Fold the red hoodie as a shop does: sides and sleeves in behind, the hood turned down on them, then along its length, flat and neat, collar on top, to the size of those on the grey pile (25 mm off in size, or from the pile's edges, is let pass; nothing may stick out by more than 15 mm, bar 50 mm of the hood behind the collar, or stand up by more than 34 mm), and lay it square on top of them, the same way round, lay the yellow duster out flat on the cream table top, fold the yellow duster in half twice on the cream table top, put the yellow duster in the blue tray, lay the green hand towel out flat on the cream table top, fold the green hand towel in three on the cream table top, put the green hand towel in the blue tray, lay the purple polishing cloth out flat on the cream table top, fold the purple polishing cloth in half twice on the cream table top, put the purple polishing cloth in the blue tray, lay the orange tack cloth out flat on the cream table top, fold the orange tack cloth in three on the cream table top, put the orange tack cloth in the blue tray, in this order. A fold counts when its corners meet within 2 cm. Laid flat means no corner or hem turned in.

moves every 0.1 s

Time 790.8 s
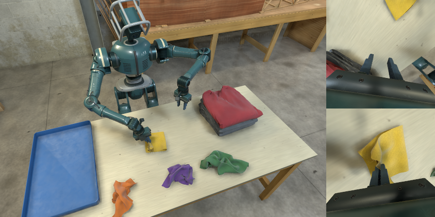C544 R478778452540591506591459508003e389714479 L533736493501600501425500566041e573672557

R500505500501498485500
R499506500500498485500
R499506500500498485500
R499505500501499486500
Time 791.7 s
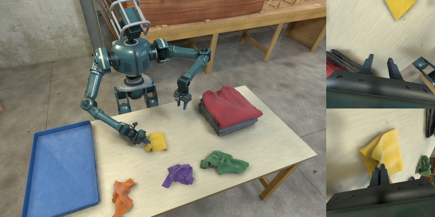C544 R478781452566575510574433510003e380723485 L533736493501600501425500566041e573672557

R496500500499501500500
R493500499
R491500499
R491499499500500500514
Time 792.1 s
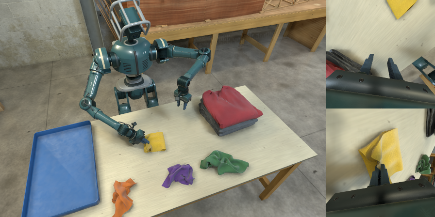C544 R475781451566575509574434510003e378722486 L533736493501600501425500566041e573672557

R494499499500500500512
R498499500
R500499500
R500498500
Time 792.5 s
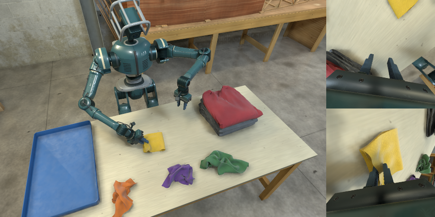C544 R474781451566575509574434510015e376722486 L533736493501600501425500566041e573672557

hold
R498499500500500500505
R493498499
R488497498
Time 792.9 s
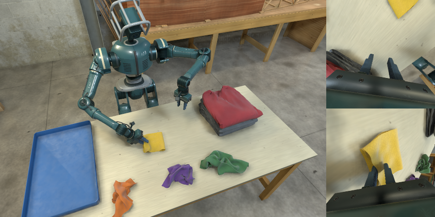C544 R472780451566575509574434510020e375722486 L533736493501600501425500566041e573672557

R486498498
R486498499
R486498499
R486496499500500501510
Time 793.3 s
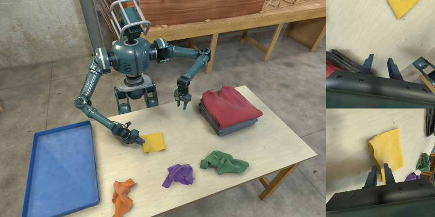C544 R466779450566575509574433510020e370720487 L533736493501600501425500566041e573672557

R488490499502504505500
R491484498504507510500
R491482499504508513500
R490482499504509514500
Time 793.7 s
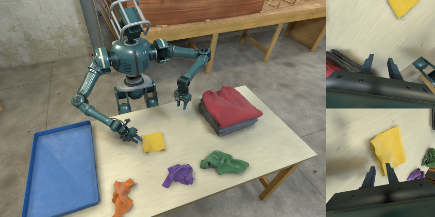C544 R461773450556582506583444500030e367714485 L533736493501600501425500566041e573672557

R489482499505509514500
R491481499504509513510
R498484500503510512500
R505488501503510510500
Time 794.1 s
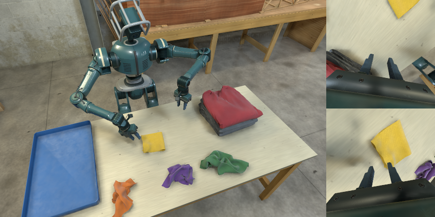C544 R458765449540592504591461485040e369708481 L533736493501600501425500566041e573672557

R507489501503511510500
R507489500502511510500
R507489500502510510500
R507489501502511510500
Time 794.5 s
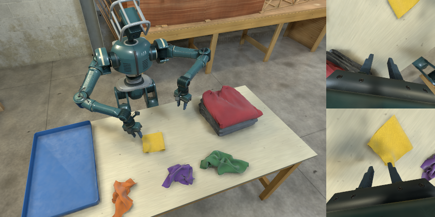C544 R461760450526597502592476468040e378704477 L533736493501600501425500566041e573672557

R507489500502511510500
R506490500502510509500
R504494501501506505500
hold
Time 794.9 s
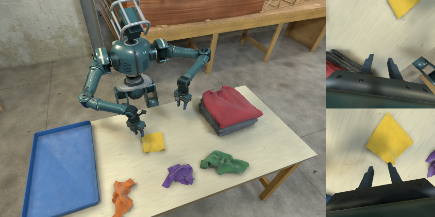C544 R464756450514599501589488455040e385701475 L534736493501600501425500566041e573672557

hold
hold
B500505500
B500513500
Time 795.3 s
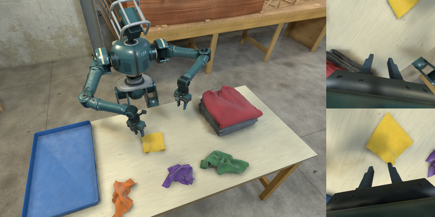C544 R464756450514599501589488455040e386701475 L534736493501600501425500566041e573672557

R501500500 B500521500
B501526500
B501527500
B501523500
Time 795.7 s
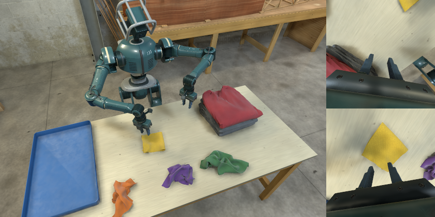C544 R475756453514599501589488455040e396701478 L544736497501600501425500566041e583672560

B500516500
B500507500
hold
hold
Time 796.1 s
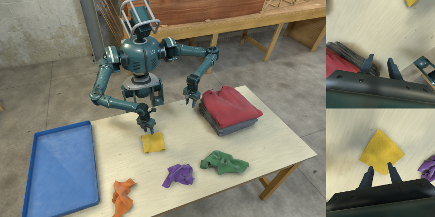C544 R479756455514599501589488455040e400701479 L549736498500600501425500566041e588672562

hold
hold
hold
hold
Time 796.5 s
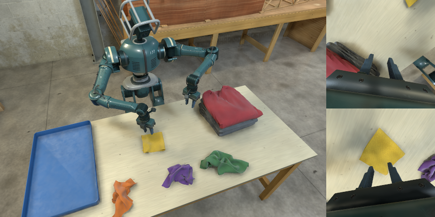C544 R478756455514599501589488455040e400701479 L548736498501600501425500566041e587672562

R509505501500493502510
R518510503499486505500
R522511503498484506500
R523510502498484505500
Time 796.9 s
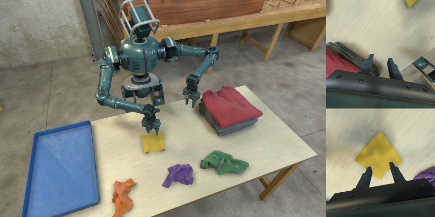C544 R486760456507600502596494474050e410701479 L548736498501600501425500566041e587672562

R522510502499484505500
R521511502499483506500
R522511501499483506500
R522511501499484505500
